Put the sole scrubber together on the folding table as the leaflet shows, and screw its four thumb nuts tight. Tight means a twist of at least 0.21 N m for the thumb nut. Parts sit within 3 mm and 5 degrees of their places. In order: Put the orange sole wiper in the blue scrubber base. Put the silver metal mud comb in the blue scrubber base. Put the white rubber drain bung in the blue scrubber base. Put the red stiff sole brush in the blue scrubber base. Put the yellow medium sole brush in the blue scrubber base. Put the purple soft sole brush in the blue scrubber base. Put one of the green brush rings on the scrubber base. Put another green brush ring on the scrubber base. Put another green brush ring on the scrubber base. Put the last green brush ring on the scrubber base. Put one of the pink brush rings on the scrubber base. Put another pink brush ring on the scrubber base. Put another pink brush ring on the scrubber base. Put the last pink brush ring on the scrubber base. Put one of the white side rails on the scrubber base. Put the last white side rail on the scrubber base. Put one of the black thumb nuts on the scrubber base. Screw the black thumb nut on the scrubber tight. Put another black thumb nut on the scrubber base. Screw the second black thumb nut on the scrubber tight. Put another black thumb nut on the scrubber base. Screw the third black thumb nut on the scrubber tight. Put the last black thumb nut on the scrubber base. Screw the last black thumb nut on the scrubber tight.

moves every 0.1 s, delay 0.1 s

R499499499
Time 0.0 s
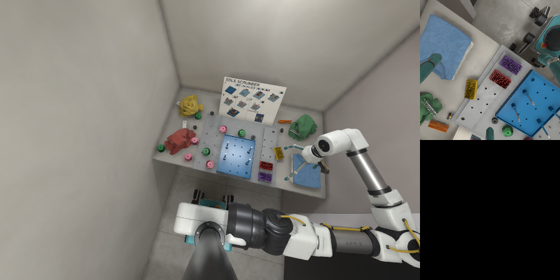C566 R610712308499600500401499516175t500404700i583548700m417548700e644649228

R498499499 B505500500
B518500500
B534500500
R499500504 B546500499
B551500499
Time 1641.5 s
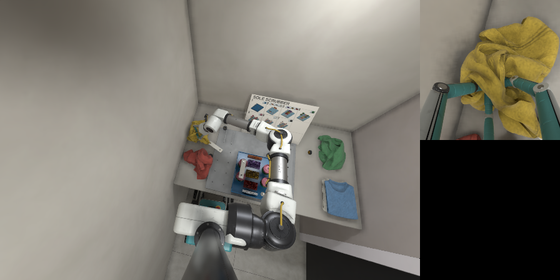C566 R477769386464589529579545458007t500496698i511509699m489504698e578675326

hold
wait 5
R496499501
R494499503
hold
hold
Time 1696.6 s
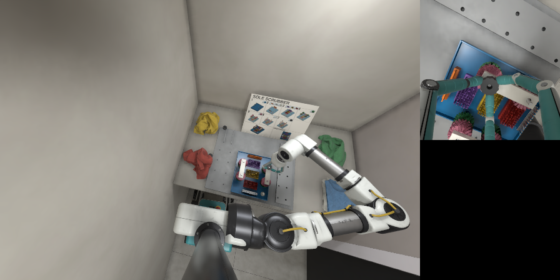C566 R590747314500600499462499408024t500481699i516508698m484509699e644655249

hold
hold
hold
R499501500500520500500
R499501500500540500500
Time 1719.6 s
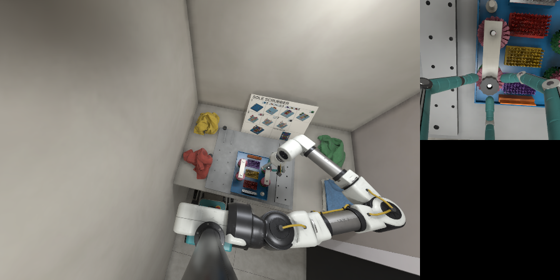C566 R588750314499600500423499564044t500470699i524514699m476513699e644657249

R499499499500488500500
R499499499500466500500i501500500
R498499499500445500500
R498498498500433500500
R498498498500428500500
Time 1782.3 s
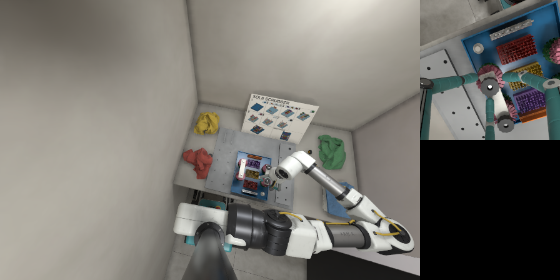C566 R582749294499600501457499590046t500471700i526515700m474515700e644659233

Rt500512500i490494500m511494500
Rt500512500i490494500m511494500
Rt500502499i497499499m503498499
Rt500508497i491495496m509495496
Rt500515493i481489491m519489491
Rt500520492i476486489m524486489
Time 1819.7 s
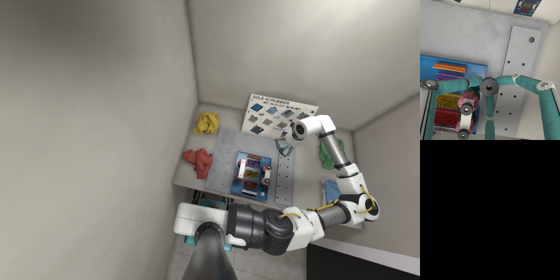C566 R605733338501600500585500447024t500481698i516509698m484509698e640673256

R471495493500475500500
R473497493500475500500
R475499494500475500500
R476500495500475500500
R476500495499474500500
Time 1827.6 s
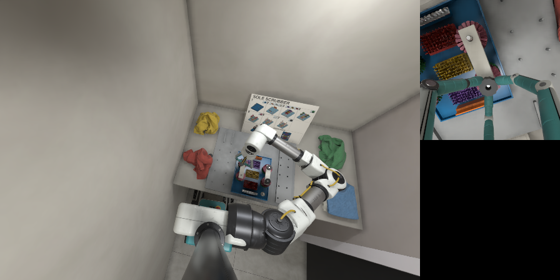C566 R550748324499600501457499590021t500481698i514506698m485506698e628684282

R499499499500543500500
R499499499500561500500
R499499499500568500500
R499499499500570500500
R499498499500570500500
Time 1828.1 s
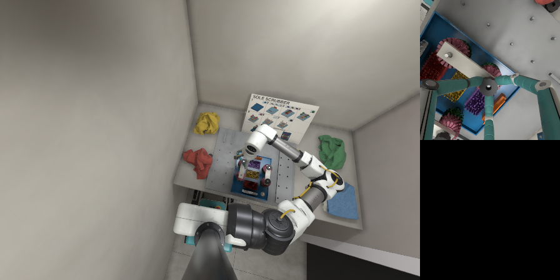C566 R550748325500600501530499596021t500481698i515506698m485507698e627687280

R499498498500570500500
R499498498500570500500
R499498498500570500500
R498499498500570500500e502500496
R498499499500571500500
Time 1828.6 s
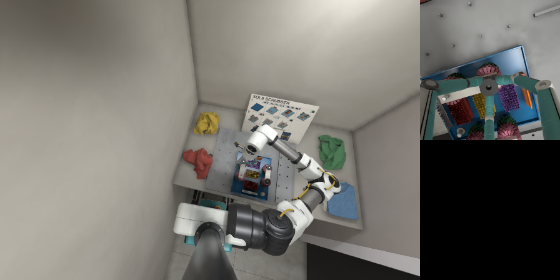C566 R551748325500600500596500529021t500482698i515506698m485507698e626691279

R498499499500571499500
R498499499500571499500e502499496
R498499498500570499500e503497497
R498499498501570500500t500519494i482486492
R498499498501570500500e504498496
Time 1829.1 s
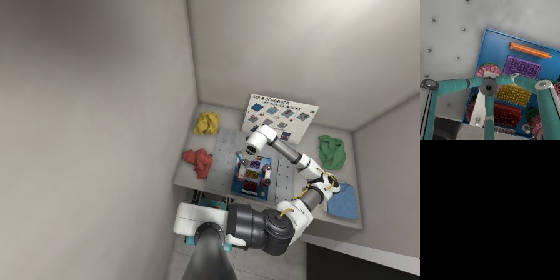C566 R552748325501600499583499445021t500482698i515506698m485507698e625691279

R498499499500571500500e503498497
R498499499500571500500
R498499499500571500500e501502497
R498499499500570500500e502498498
R498499499500570500500
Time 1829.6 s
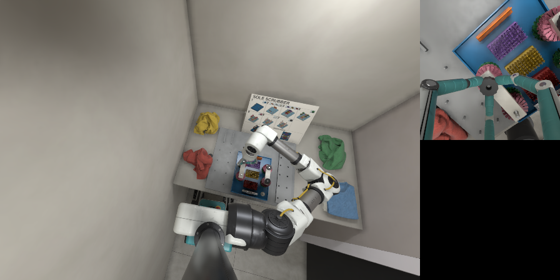C566 R553748323500600499491499400021t500481698i515506698m485507698e626691279

R498499500500570500500e501500498
R497499500500570500500e501498499
R498499500500570500500
R498499500500570500500e502496499
R498499500500571500500e502496499
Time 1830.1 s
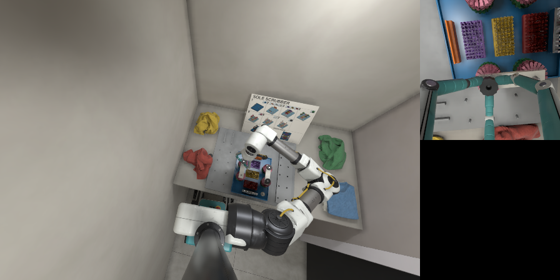C566 R552748323499600499417499444021t500481698i515506698m485507698e626691279

R498499500500571500500
R498499500500567500500i481487492m517484492
R498499500500548500500
R498499499500527500500
hold
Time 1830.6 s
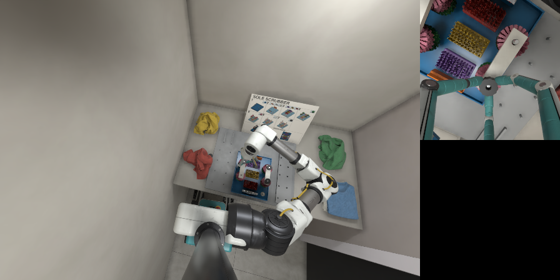C566 R550748323499600500404499526021t500481698i514507698m485506698e625693279

R499499499
R499499499500501500500
hold
Rt500510497i491493496m509492496
Rt500499500i500499500m500499500
Ri501500500m499500500
Rt500499500i501501500m499501500
Rt500499500i502501500m499501500
Rt500498500i502501500m498501500
Rt500491500i509505500m492505500
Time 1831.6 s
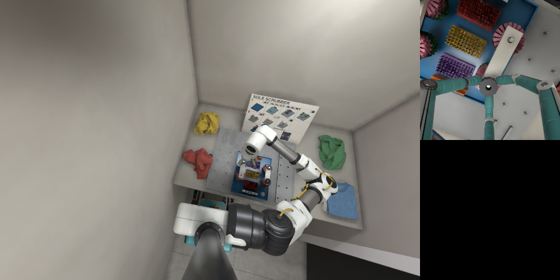C566 R550748323499600500405499532027t500478698i517509698m482508699e625693279

Rt500492501i508506501m492506501
Rt500495501
Rt500499501i503502501
R499499499500488500500i501501500
R499499499500466500500
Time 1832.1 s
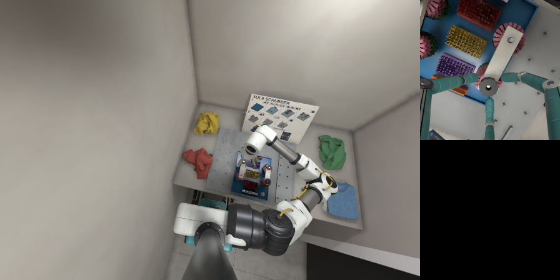C566 R550748323499600500404499530046t500470700i525514699m474514699e625693279

R500498499500446500500m500501500
R500498499500434500500
R500498498500429500500
R500498498500427500500
R500498498500427500500
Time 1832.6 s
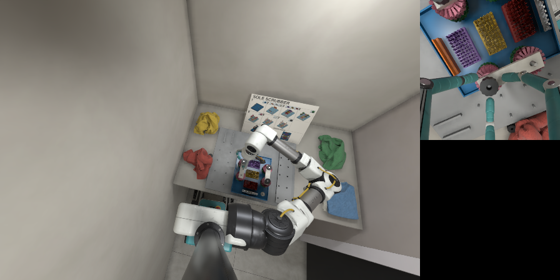C566 R552748323499600499410499456046t500470700i525515699m475515699e626690280

R500498499500427500500e507483500
R500499499500427500500
R500498500500427500500
R500499500500427500500
R500498500500427500500
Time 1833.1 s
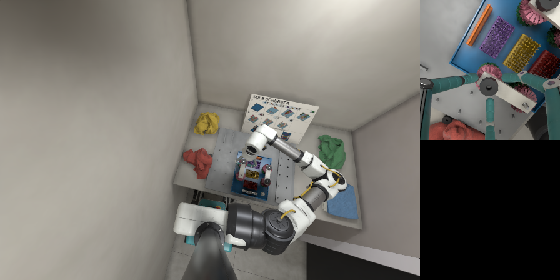C566 R553748324500600499490499401046t500470700i525515699m475515699e628684281

R499498499500427500500
R499498500500427500500
R498499500500427500500
R498499501500427500500
R498499500500427500500
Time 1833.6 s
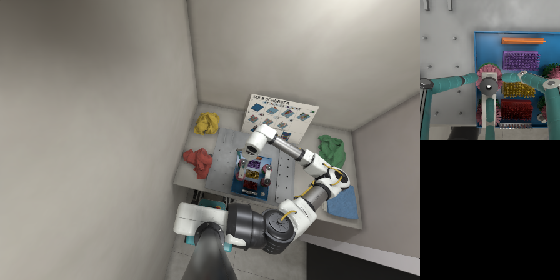C566 R552748325501600500585499448046t500470700i525515699m475515699e629680282

R499499500500427500500
R499499499500426500500
R499499499500426501500
R498498500500427500500e504488500
R498498499500427500500
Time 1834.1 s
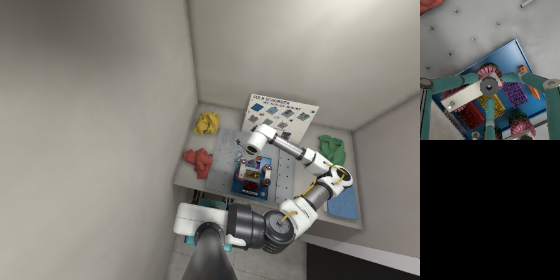C566 R551748325501600501589499546046t500470700i525515699m475515699e630676283

R498498500500427500500
R498499499499427500500
R499499500499427500500
R498499499500427500500
R498499500500427500500
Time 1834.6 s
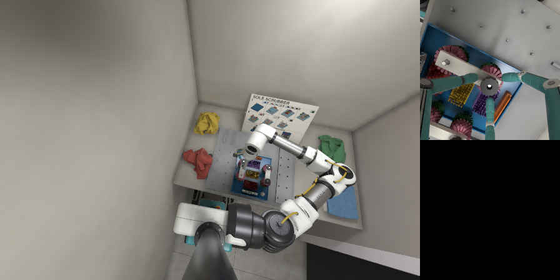C566 R550748324500600501518500598046t500470700i525515699m475515699e630673284

R498499499500427500500
R499499499500439500500
R499499499500461500500
R499498499500481500500
R499499499
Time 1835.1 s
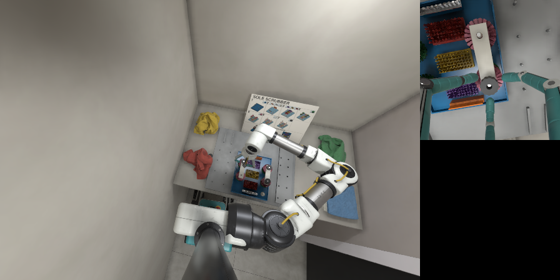C566 R550748323499600500439499579046t500470700i525515699m475515699e630671285

R499499499
hold
Rt500503500i498499500m502498500
Rt500508500i493496500m507496500
Rt500512500i490494500m510494500
Rt500512500i490494500m510494500
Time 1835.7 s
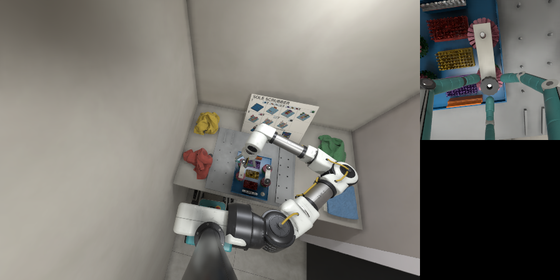C566 R550748323499600500437499578036t500476700i521512699m479512699e630671285

Rt500501499i499499499m502499499
Rt500506497i492495497m507496497
Rt500513494i483490493m516491493
Rt500518494i478488492m521488492
Ri479489492
Rt500513496i484491494m516490494
R499498500500504500500t500512496i485492494m514491494
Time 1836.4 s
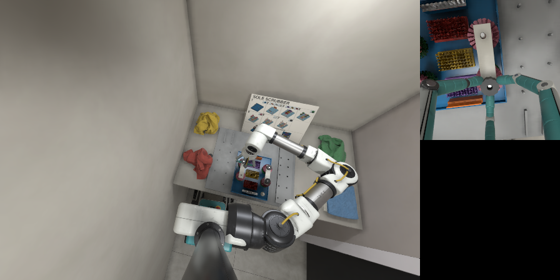C566 R550748323499600500438499578025t500481698i517509699m484509699e630671285

R499498500500523499500e502498498
R499499500500545499500
R499498499500562499500
R499498499501570500500t500513496i482493494m515490494
R499498499501573500500t500512497i484494495m513490495
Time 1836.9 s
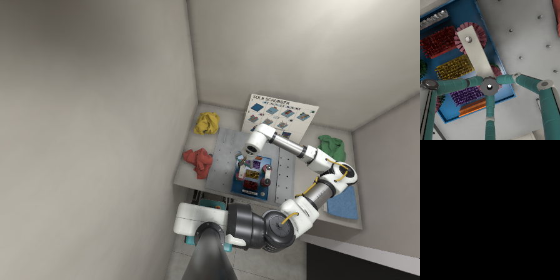C566 R550748324500600500471500596025t500481698i517508698m484510698e630672285

R499499499501574500500
R499499499500574500500
R499499499500574500500
R499498499500574500500e502505496
R499498499500574500500
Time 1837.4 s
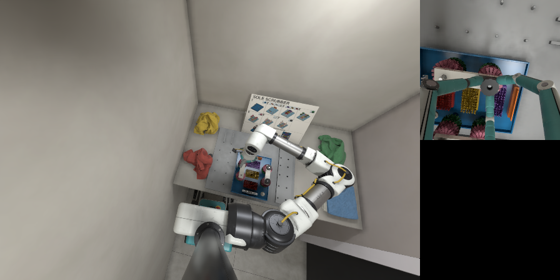C566 R550748325500600501574499568025t500481699i517509699m484509699e630676283

R499498499500574500500
R499498499500574500500
R499498498500574500500
R499498499500574499500
R499499499500574499500
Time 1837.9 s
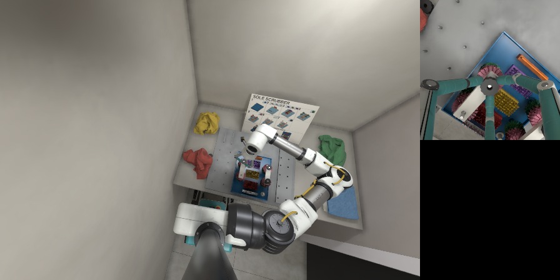C566 R552747325500600500596500472025t500481699i517509699m484509699e629678282

R499499499500574499500t500513496i483492494m516490494
R499499499500574500500t500512496i484493494m515490494
R498499499501573500500
R498498499501573500500e500507495
R498498499500574499500t500511497
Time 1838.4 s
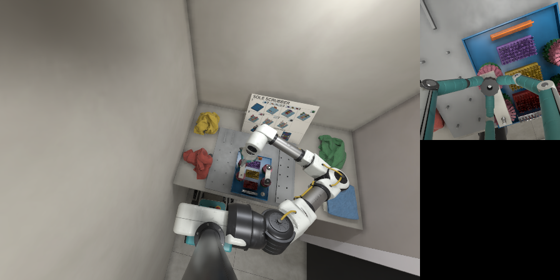C566 R553748324500600499535499406025t500481698i516510698m483509699e629682281

R498498499500574500500
R498498500500574500500
R498498500500574500500t500512496i483492493m516489493
R498498500500574500500t500514495i480490492m518487492
R498499500500574500500t500511497i484493494m515490494
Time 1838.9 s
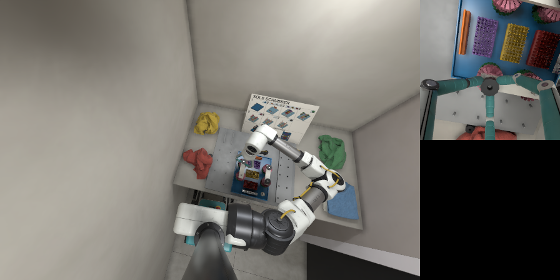C566 R552747323500600499430499428025t500481698i517510698m484510699e627687280

R498498500500574500500t500513496i481491493m517488493
R498498500500574500500t500515496i479490492m519486492
R498499500500570499500t500513496i481492493m517488493e497509495
R498499500500551499500t500515495i478491492m519487492
Rt500517494i476489490m522485490
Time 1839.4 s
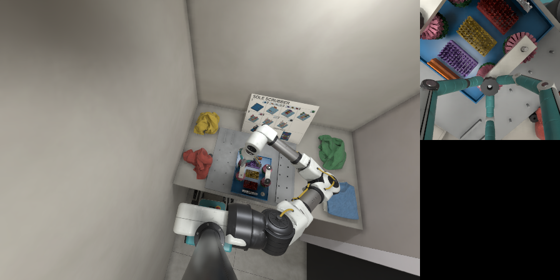C566 R551748323499600500402499520025t500481698i517509698m484509698e625692279

R498498500500512500500
hold
hold
hold
hold
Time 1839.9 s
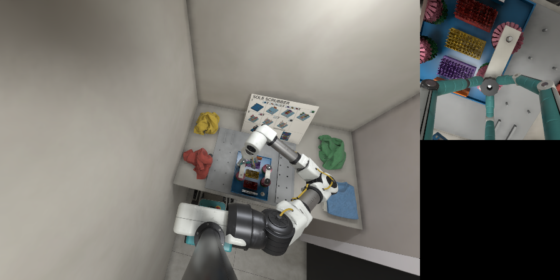C566 R551748323499600500407499537025t500481698i516509698m484509698e625693279

Rt500509498i488495496m511493496
Rt500501500i500500501m500500501
Rt500499500i501500500m499500500
R499499500t500499500i501501500m499501500
Rt500499499i501501499m498501499
Rt500498499i502502499
Rt500493500i506505500m493504500
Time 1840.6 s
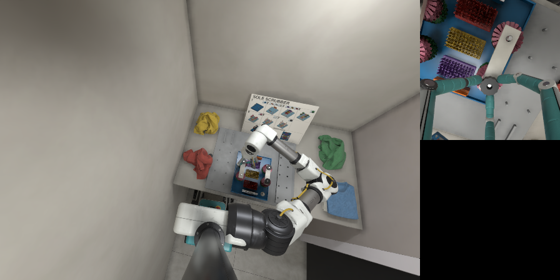C566 R551748323499600500407499537030t500478698i519510699m482510698e625693279

Rt500492501
Rt500495501m494503501
Ri502501501
R499499499500487500500m499501501
R499499499500465500500
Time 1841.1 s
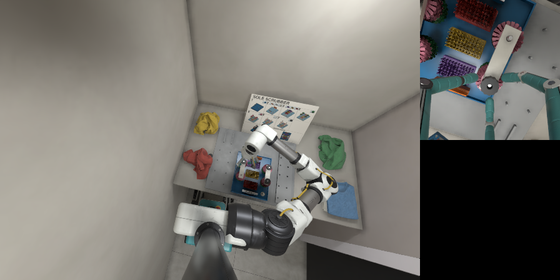C566 R551748323499600500406499535046t500470699i526515699m474514699e625693279

R499498499500445500500
R499498499500433500500
R499499499500428500500
R500499499500427500500
R499499499500426500500
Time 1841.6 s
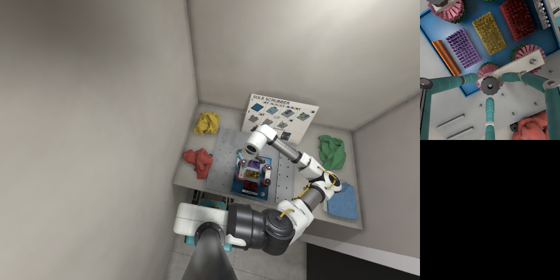C566 R552748323500600499413499451046t500471699i526515699m475515700e626688280

R499499499500426500500
R498499499500426500500
R499499499500426500500
R499499499500426500500
R499499499500426500500
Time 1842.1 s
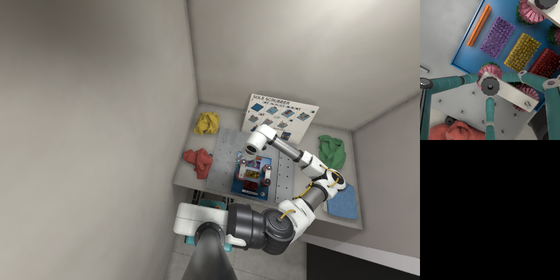C566 R553748324501600499487499401046t500471699i526515699m475515700e627685281

R499499499500426500500e506486499
R499498499500427500500
R499499499500427500500
R499499500500426500500
R499499500500426500500
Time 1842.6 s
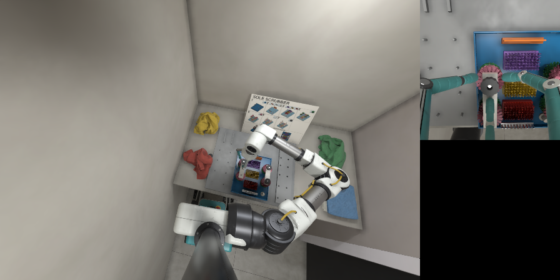C566 R552748325501600500578499438046t500471699i526515699m475515700e629680282

R499498500500426500500
R499498499500426500500
R499499499500426500500
R499499499499426500500
R499499499499426500500
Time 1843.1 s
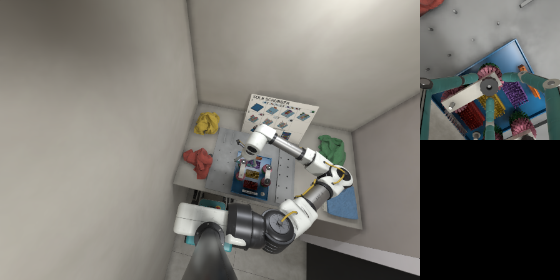C566 R551748325501600501589499545046t500471699i526515699m475515700e630676283

R499499500499426500500
R498499500500426500500e504489500
R498499499500426500500
R498498499500426500500
R498499499500426500500
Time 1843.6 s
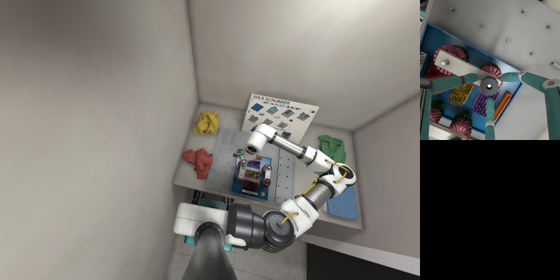C566 R550748324500600501508499600046t500471699i526515699m475515700e630672284

R499499499500427500500
R499499499500439500500
R499499499500461500500
R499499499500481500500
hold
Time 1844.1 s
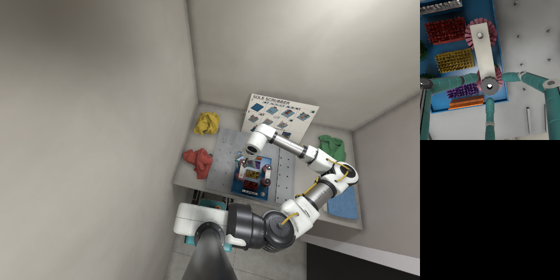C566 R550748323499600500438499579046t500471699i526515699m475515700e630670285

hold
hold
Rt500502500i498499500m503498500
Rt500507500i493496500m508496500
Rt500511500i490494500m511494500
Rt500511500i490494500m511494500
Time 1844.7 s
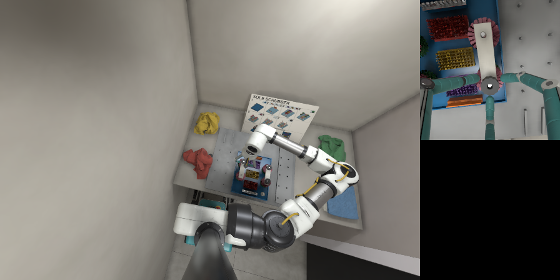C566 R550748323499600501437499578032t500477699i520511699m481511700e630670285

Rt500509500i496498500m505497500
Rt500503499i495497498m505497498
Rt500510496i485491494m515491493
Rt500518493i476486490m525485489
Rt500520492i474485488m526485488
Ri474486489
R498498499500504500500t500519493m525486489
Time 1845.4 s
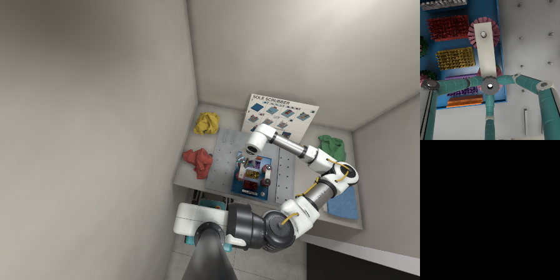C566 R550748323499600501437499578024t500481698i517509699m485509699e630670285

R498498499500523500500
R498498499500545500500i474485489
R498499499500562500500
R498499499500570500500e501504497
R498499500500573500500
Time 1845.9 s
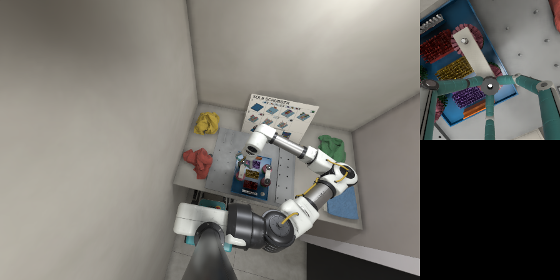C566 R550748324499600501490499599024t500481698i517509699m485508699e630672284

R498499500500574500500
R498499500500574500500
R498499500500574500500t500519494m526488489
R498499500500574500500
R499499500500574500500
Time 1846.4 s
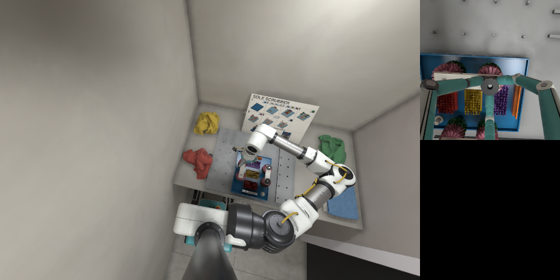C566 R550748325500600501580499560024t500481698i517509699m485509699e629675284

R499499500500574500500
R499499500500574500500
R499499500500574499500
R499499500500574499500
R499499500500574499500e500506495
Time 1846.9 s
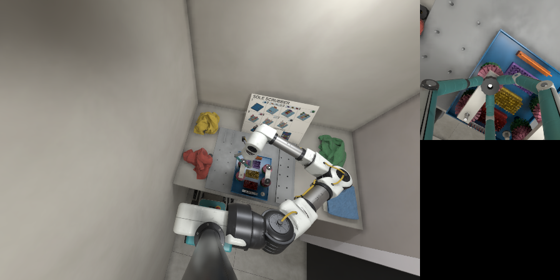C566 R552748325501600500593499463024t500481698i517509699m485509699e629679283

R499499500501574500500
R499499500501574500500
R499499500501574500500
R499499500500574500500
R499499500500574500500
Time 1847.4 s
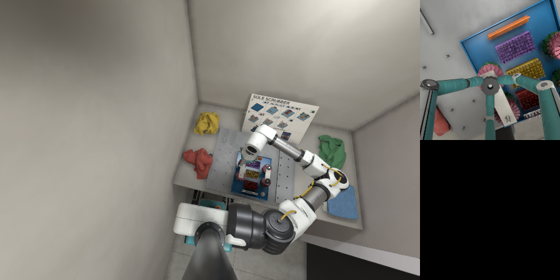C566 R553748324500600500516500401024t500481698i517510699m485509699e628683281

R499499499500574500500
R499499499500574499500
R499498499500574500500e499508495
R499498499500574500500t500516495i477487490m523488490
R500498499500574500500t500517495i475486490m524488490
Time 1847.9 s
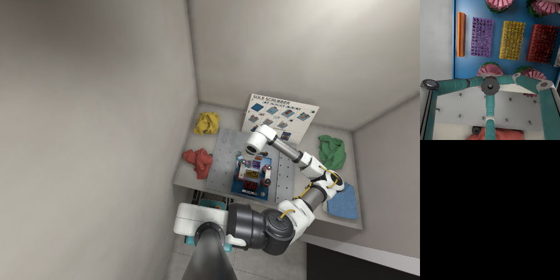C566 R552748323500600499431499428024t500481698i517509699m485509699e627687280

R499498499500574500500
R499499499500574500500
R499499498500570500500t500518494i474485489m526487489
R499499498500551500500
hold
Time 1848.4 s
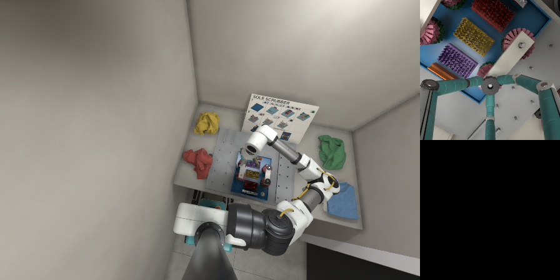C566 R551748323499600500404499526024t500481698i517509699m485509699e625693278

hold
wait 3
Rt500509497i486493495m513493495
Rt500499500i500500501m500500501
Ri501500500m499500500
Rt500499500i502501500m499501500
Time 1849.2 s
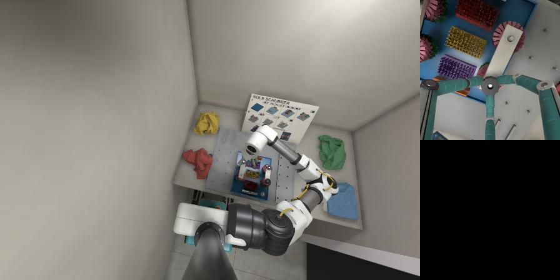C566 R551748323499600500407499536028t500479699i518510700m483510700e625693278

Rt500499500m499501499
Rt500498500i502501500m499501500
Rt500491500i507504500m491505500
Rt500491501m491505500
Rt500494501m494504500
Rt500499501
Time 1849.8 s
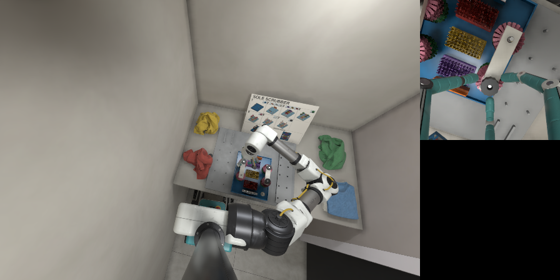C566 R551748323499600500406499535046t500470699i525514699m474515700e625693278

R498499499500488499500
R498499499500467499500
R498499499500446500500
R498498500500433500500
R498498499500428500500
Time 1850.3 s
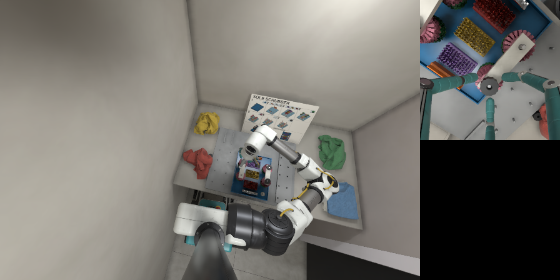C566 R551748323500600500400500499047t500470700i526515699m474515700e625692279

R498498499500427500500e507483502
R498499499500427500500
R498499499500427500500
R498499498500426500500
R499499498500426500500
